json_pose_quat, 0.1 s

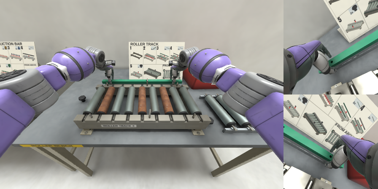R 774 -210 869, 0 0 -100, 100 0 0, 27, tips 15 18 125, 15 76 126, 7 44 74, -10 41 66. L 774 209 870, 0 0 -100, -100 -1 0, 26, tips 15 -18 124, 15 -76 125, 7 -43 74, -10 -40 66. Base. Head 0 39. Camera 202 0 1203, 78 0 -63, 0 -100 0
{"right": {"position": [0.774, -0.210, 0.869], "rotation": [0.001, 0.707, 0.707, 0.000], "gripper": 0.027, "thumb": [0.015, 0.018, 0.125], "index": [0.015, 0.076, 0.126], "middle": [0.007, 0.044, 0.074], "ring": [-0.010, 0.041, 0.066]}, "left": {"position": [0.774, 0.209, 0.870], "rotation": [0.002, -0.709, 0.705, 0.001], "gripper": 0.026, "thumb": [0.015, -0.018, 0.124], "index": [0.015, -0.076, 0.125], "middle": [0.007, -0.043, 0.074], "ring": [-0.010, -0.040, 0.066]}, "base": [0.000, 0.000, 0.000], "head": [0.001, 0.678]}

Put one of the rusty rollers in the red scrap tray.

{"right": {"position": [0.774, -0.210, 0.872], "thumb": [0.015, 0.017, 0.125], "ring": [-0.010, 0.041, 0.065]}, "left": {"position": [0.774, 0.209, 0.875]}}
